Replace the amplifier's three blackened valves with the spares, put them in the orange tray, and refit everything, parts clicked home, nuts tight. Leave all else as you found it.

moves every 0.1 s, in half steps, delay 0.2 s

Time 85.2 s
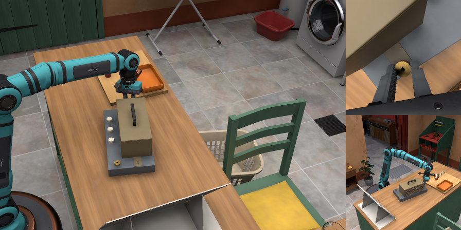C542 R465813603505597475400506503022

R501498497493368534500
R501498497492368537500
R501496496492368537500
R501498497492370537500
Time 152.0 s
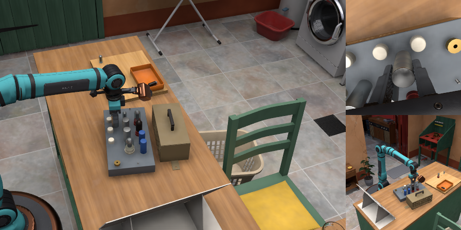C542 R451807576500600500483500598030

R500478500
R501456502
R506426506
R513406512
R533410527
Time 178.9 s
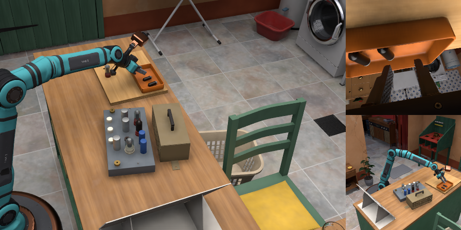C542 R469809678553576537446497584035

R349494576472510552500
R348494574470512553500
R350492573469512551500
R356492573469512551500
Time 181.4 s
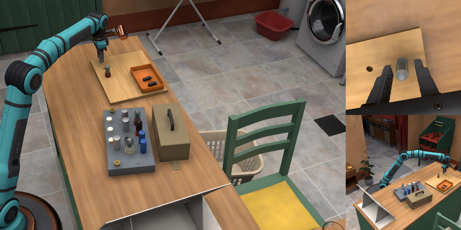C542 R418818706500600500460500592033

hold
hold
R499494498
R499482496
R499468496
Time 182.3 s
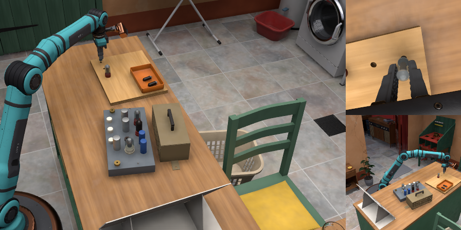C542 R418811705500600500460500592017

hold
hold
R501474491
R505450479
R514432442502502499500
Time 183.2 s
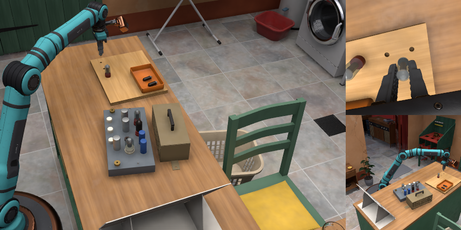C542 R421800695500600501461500592017

R550480347500506500500
R551482342500506500500
R549486341499508498500
R545488343497508499500
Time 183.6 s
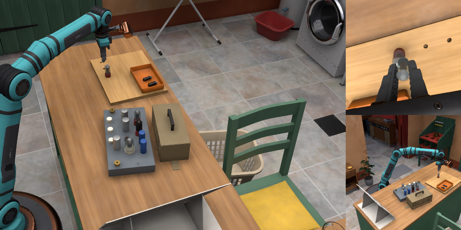C542 R429795671500600501465499594017

R543490345497506499500
R546488346498506501500
R549486348500506500500
R549486348499506498500
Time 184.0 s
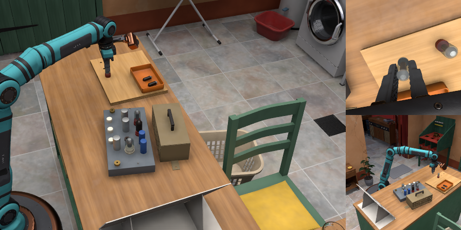C542 R436794644500600500469500595017

R549486348499506498500
R549484348497508499500
R553482348
R557484347497508499500
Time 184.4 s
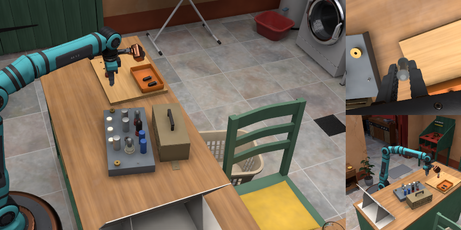C542 R446792616500600501473499596017

R558486344499506498500
R557486342499506498500
R555484343499506498500
R552490346498508501500
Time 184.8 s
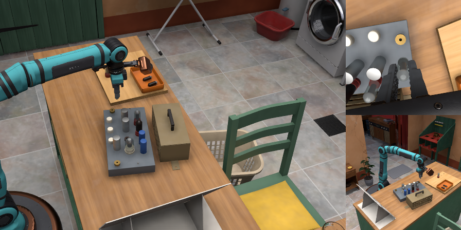C542 R454790593500600501477499597017

R550500351498508501500
R544526364497506499500
R536552384497504499500
R521566421
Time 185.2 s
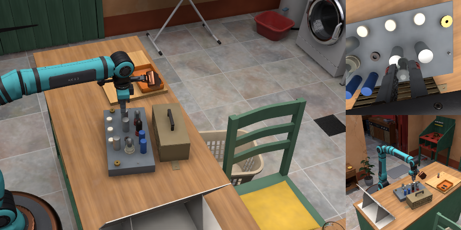C542 R463789567499600501481499598017

R508562457
R501540485
hold
R498504501
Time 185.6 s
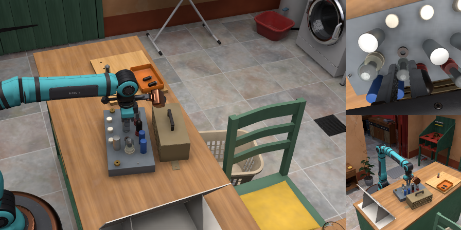C542 R466800554500600500482500598017

hold
hold
hold
hold
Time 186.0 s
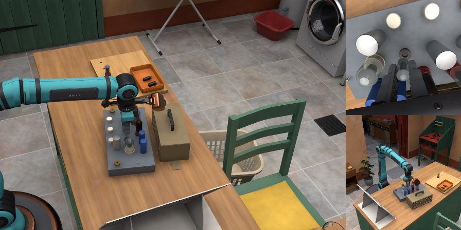C542 R466801554500600500482500598017

hold
R496498501
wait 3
R496506501
R497516503
R495524504
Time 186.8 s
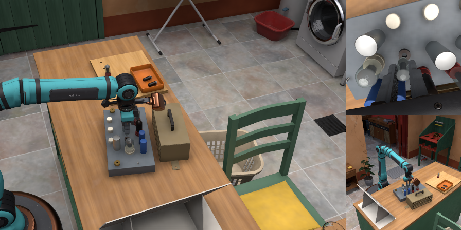C542 R466801555500600500482500598017

R495524504
R495516504
hold
R498500501
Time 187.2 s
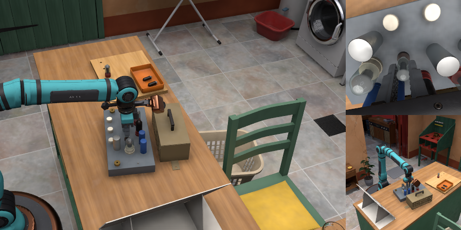C542 R466805555500600500482500598017

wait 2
R500498500
R502498499
hold
R499496498
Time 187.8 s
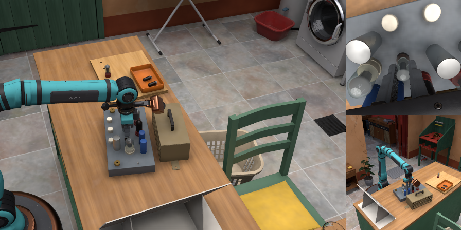C542 R466806555500600500482500598017

hold
hold
hold
R498504501
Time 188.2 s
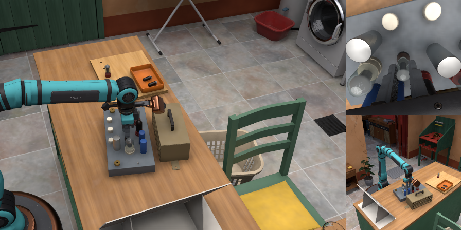C542 R466806555500600500482500598017

R496512501
R496518501
R497520499
R496520499
R496522501
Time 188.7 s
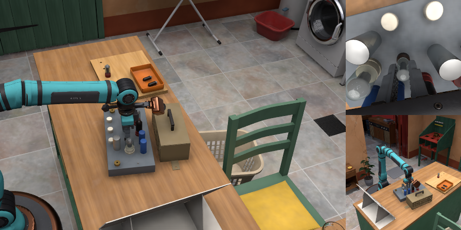C542 R466808555501600500482500598017

R496520501
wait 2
R496506501
R496498499
hold
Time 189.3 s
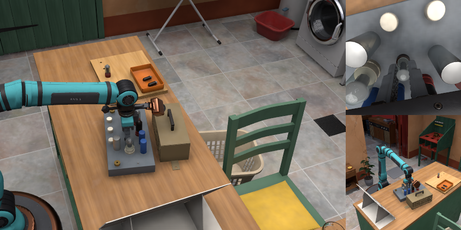C542 R466809555501600500482500598017

hold
hold
R496496501500500500519
hold
hold
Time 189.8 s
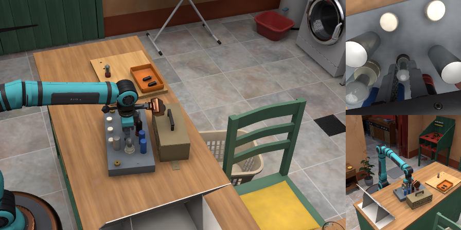C542 R466809555500600500482500598030

R497498499
hold
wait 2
R497476499
R497450497
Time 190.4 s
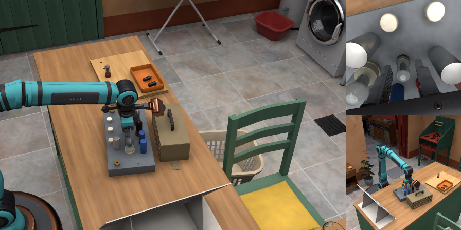C542 R466809555500600500482500598036

R491414493
R481396483500500500507
R461422454
R442464429500502500500
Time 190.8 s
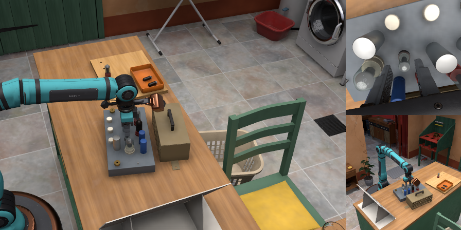C542 R464796553500600500482500598043

R444506431
R459524451
R479524478
hold
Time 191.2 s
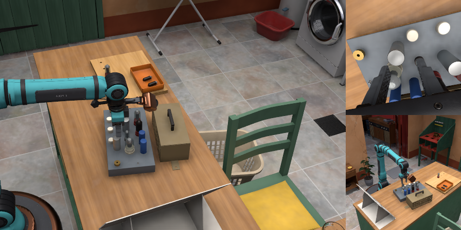C542 R457795544500600501483500599043

hold
hold
hold
R497516499
R497534499
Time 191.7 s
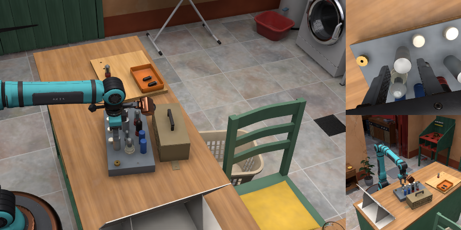C542 R456797543500600500483500599043

R499548498
R499546498
R499532498
hold
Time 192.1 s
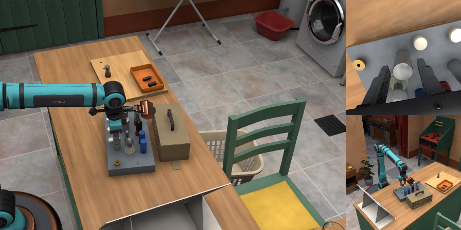C542 R456804543500600500483500599043

hold
hold
R497498499
hold
R497498499500498500478
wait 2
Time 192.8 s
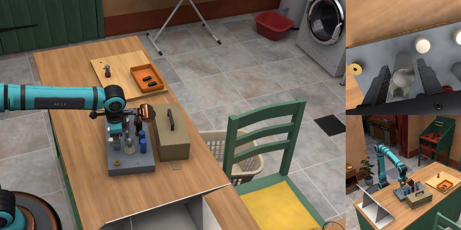C542 R456806542500600500483500598043

hold
R498488501
R498470501
R502444506
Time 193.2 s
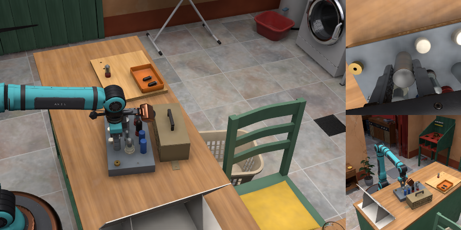C542 R456806542500600500482500598030

R508416510
R521412529
R537430557
R545460569
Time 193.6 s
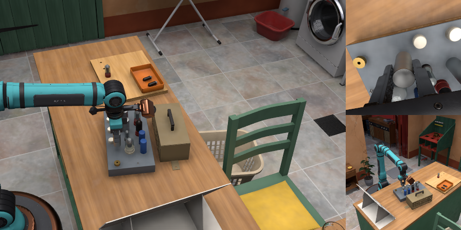C542 R457796543500600500482500598030

R541482564
R527492541
hold
R503496508
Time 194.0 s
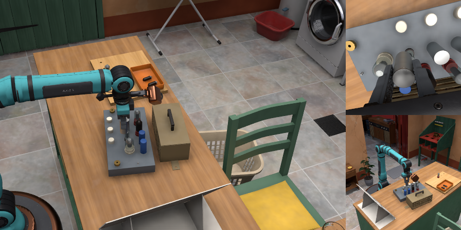C542 R465790554500600500482500598030

hold
hold
hold
R497516499
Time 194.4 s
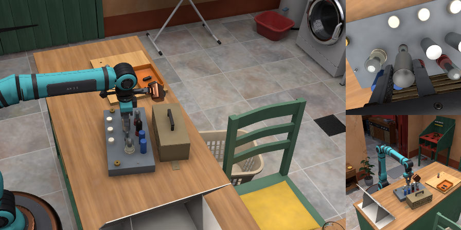C542 R465789555500600500482500598030

R497534499
R499550498
R499554496
R499550496
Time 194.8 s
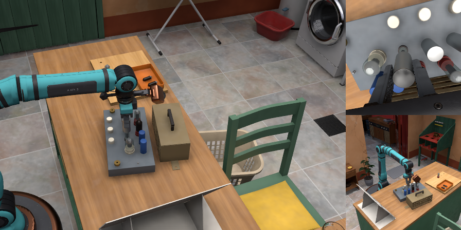C542 R466795555500600500482500598030

R499542496
R499526498
hold
hold
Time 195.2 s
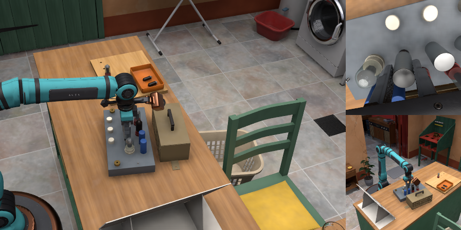C542 R466802555500600500482500598030

hold
R498498501
R499500503
R497508503
R497518503
R496524501
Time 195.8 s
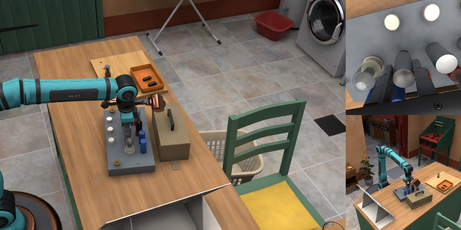C542 R466803555500600500482500598030

R497526499
R497518499
hold
hold
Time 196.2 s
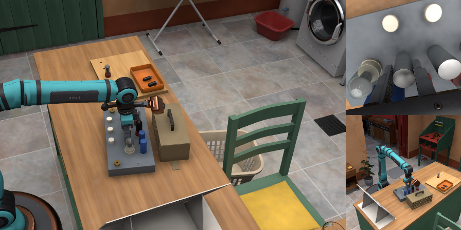C542 R466806555500600500482500598030

R500506500
R500498500
R500496500
hold
hold
R500496500500500500514
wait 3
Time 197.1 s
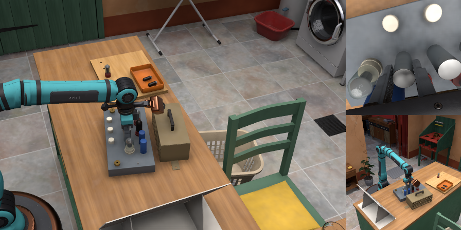C542 R466806555500600500482500598043

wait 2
R496480499
R496458501
R507430508
R522418520500500500503
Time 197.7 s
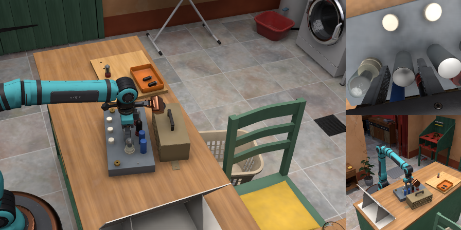C542 R466805555500600500482500598044

R545434537
R561464549500502500496
R559488547
R547500537
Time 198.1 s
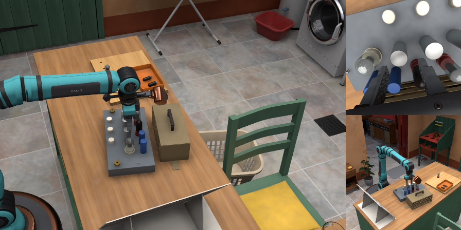C542 R470793559500600500482500598047

R524500521
hold
hold
hold
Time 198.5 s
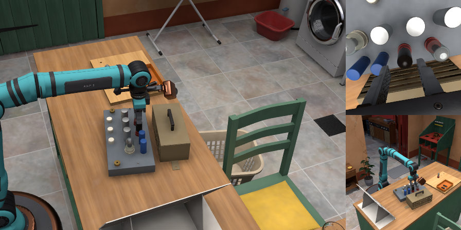C542 R478793565500600500483500599042

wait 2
R498512501
R497528499
R496540499
R496544499
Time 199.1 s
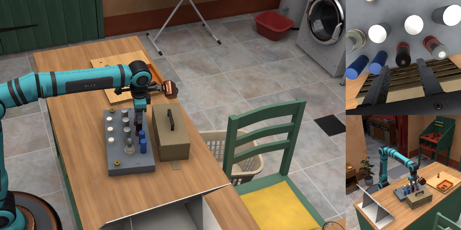C542 R478794565500600500483500599042

R496542501
R498540501
R497526499
R497512499
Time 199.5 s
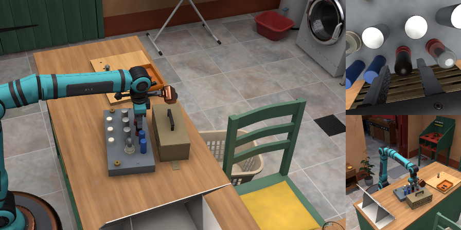C542 R478802565500600500483500599042

R497502499
hold
hold
R498498501500498500472
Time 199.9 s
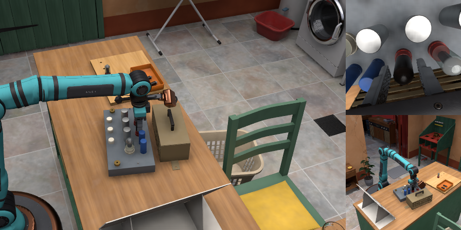C542 R478804565500600500483500599042

hold
hold
hold
R497492499
R497482499
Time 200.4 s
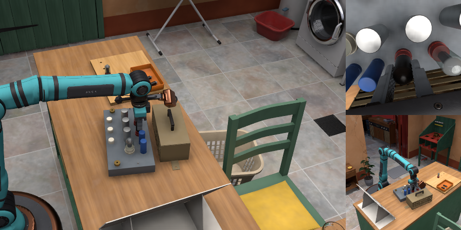C542 R478804565500600500482500598026

R496468499
R496456499
R496448499
R496454501
R498466501
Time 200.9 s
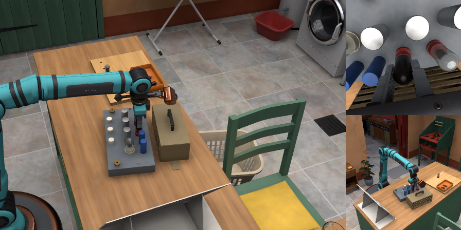C542 R478799565500600500482500598026

R496478501
hold
hold
hold
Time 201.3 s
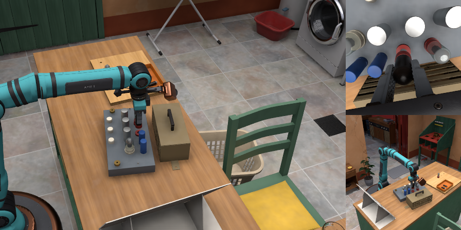C542 R478795565500600500482500598026

R497472499
R496444501
R493410522501500497500
R484398550501496497500
R473430592502492495500
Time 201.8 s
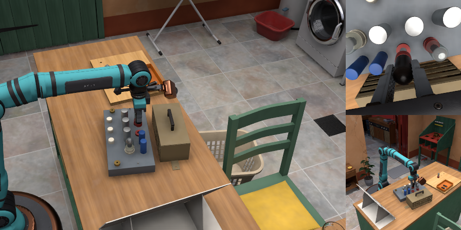C542 R478787566500600500482500598026

R462476628506488492500
R455512651507486489500
R451524659507486489500
R453526658507486489500
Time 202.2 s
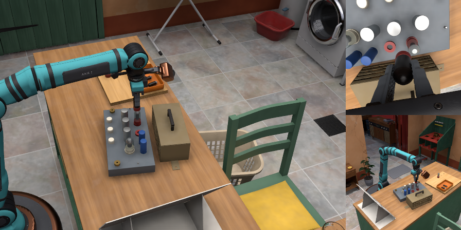C542 R473780584504600502476499597026

R455530657507486489500
R453532656507486489500
R449532658506486487500
R443530660506484487500
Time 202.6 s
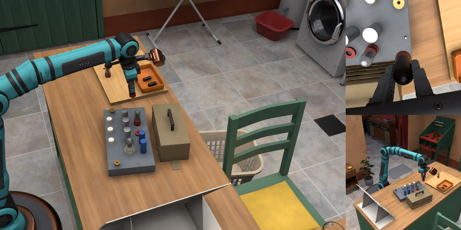C542 R466784608510599505469498595026

R441530660506484487500
R446528661504484488500
R451526659504486488500
R457526655505486490500
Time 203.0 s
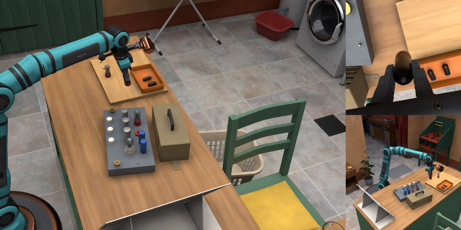C542 R458790635517598509461499592026

R461522645505486490500
R467518617506488492500
R475516585504492492500
R485508548
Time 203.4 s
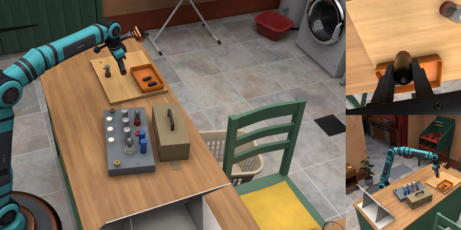C542 R451794661522597512453500588026

hold
hold
hold
hold
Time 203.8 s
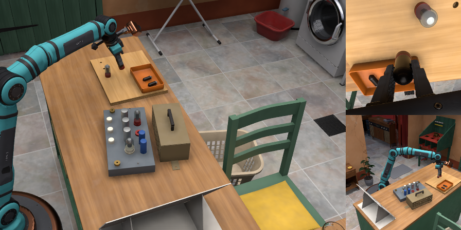C542 R448796669524596513451500587026

hold
hold
R502498495
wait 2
R499496496
R499496496
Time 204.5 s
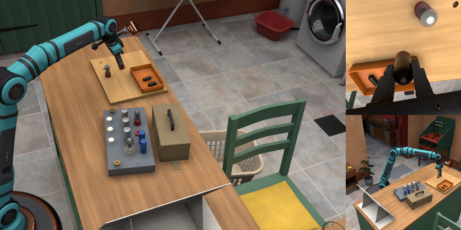C542 R448796669524596513451500587026

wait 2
R524504509509496488500
R551512518517494477500
R578522528525492464500
R591524530530492453500
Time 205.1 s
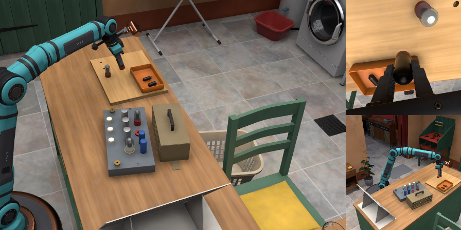C542 R450797670527595516450500587026

R591524532535490448500
R586522529536490445500
R581522527533492448500
R574526523527492457500
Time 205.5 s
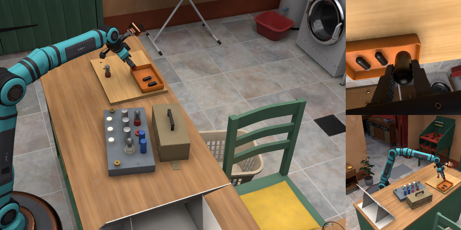C542 R465801675548581532446499584026

R558534520517494471500
R541542513
R522540507
R509532501
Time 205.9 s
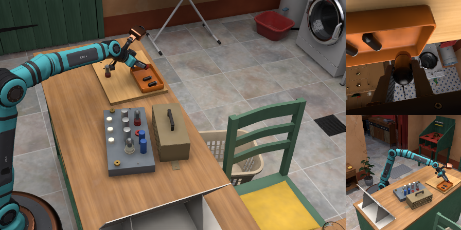C542 R478808680564562545442500582026

R502516499502500499500
hold
hold
hold
